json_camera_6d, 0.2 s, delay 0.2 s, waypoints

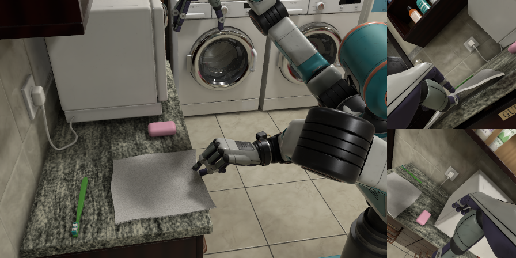R 13 -263 912, 0 83 56, -99 9 -13, 93, tips 15 -10 122, 21 103 119, 4 105 123, -13 105 119, -28 101 98. L 20 99 855, -73 63 25, 65 55 52, 0, tips 16 -41 124, 16 -63 122, 6 -38 88, -9 -32 79, -18 -33 70. Camera 592, 0 -83 -56
{"right": {"position": [0.013, -0.263, 0.912], "rotation": [0.163, 0.555, -0.816, -0.987, 0.094, -0.133], "gripper": 0.093, "thumb": [0.015, -0.010, 0.122], "index": [0.021, 0.103, 0.119], "middle": [0.004, 0.105, 0.123], "ring": [-0.013, 0.105, 0.119], "little": [-0.028, 0.101, 0.098]}, "left": {"position": [0.020, 0.099, 0.855], "rotation": [-0.194, -0.548, 0.814, 0.653, 0.547, 0.524], "gripper": 0.000, "thumb": [0.016, -0.041, 0.124], "index": [0.016, -0.063, 0.122], "middle": [0.006, -0.038, 0.088], "ring": [-0.009, -0.032, 0.079], "little": [-0.018, -0.033, 0.070]}}

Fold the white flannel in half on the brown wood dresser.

{"right": {"position": [0.013, -0.264, 0.912], "rotation": [0.163, 0.555, -0.816, -0.987, 0.094, -0.133], "gripper": 0.093, "thumb": [0.015, -0.010, 0.122], "index": [0.021, 0.103, 0.119], "middle": [0.004, 0.105, 0.123], "ring": [-0.013, 0.105, 0.119], "little": [-0.028, 0.101, 0.098]}, "left": {"position": [0.004, 0.091, 0.848], "rotation": [-0.194, -0.548, 0.813, 0.819, 0.365, 0.442], "gripper": 0.000, "thumb": [0.015, -0.047, 0.122], "index": [0.016, -0.057, 0.121], "middle": [0.007, -0.036, 0.087], "ring": [-0.009, -0.032, 0.079], "little": [-0.018, -0.033, 0.071]}}
